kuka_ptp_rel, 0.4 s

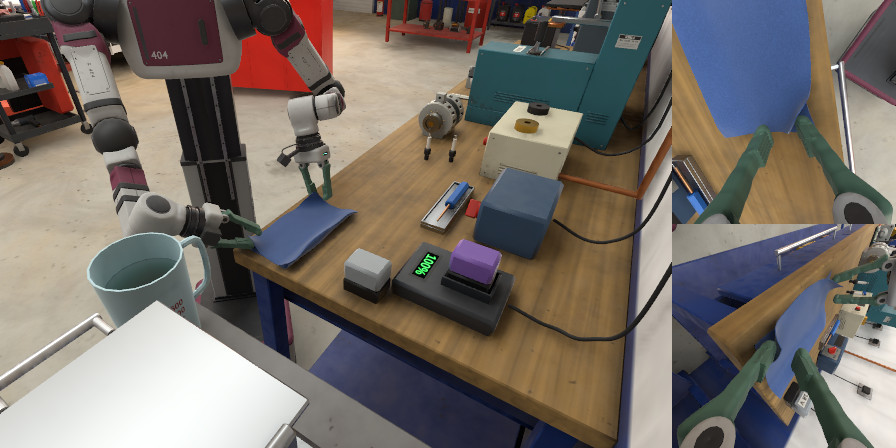R joints 37 -8 33 -124 78 165, 423 110 916, -22 81 -54, -8 54 84, 22. L joints -19 34 131 -158 93 -31, 271 292 913, 27 14 -95, -68 -67 -29, 30. Torso joints 875. Camera 1132 157 1453, -79 16 -59, 20 98 0

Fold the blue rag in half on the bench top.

R: PTP_REL {A1 -2.07, A2 2.50, A3 8.16, A4 -0.03, A5 5.34, A6 -4.12}
L: PTP_REL {A1 0.33, A2 1.90, A3 5.70, A4 1.80, A5 5.08, A6 3.48}
